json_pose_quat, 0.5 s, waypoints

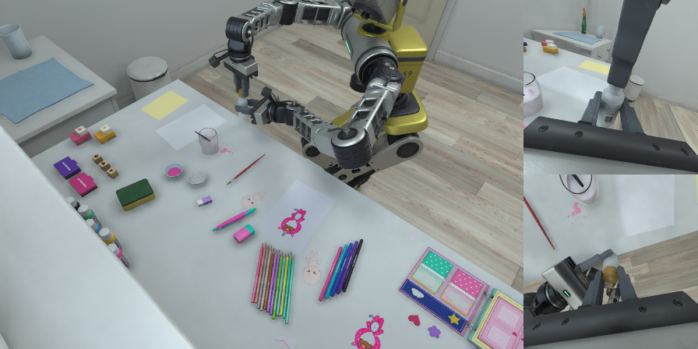R 470 116 142, 0 0 -100, 64 -77 0, 24. L 473 115 82, 80 -56 -23, -57 -82 0, 32. Camera 430 1083 837, -1 -65 -76, -100 3 -1
{"right": {"position": [0.470, 0.116, 0.142], "rotation": [0.001, 0.939, 0.343, 0.000], "gripper": 0.024}, "left": {"position": [0.473, 0.115, 0.082], "rotation": [0.188, 0.747, -0.236, 0.592], "gripper": 0.032}}

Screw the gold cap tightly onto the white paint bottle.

{"right": {"position": [0.472, 0.117, 0.135], "gripper": 0.018}, "left": {"gripper": 0.024}}
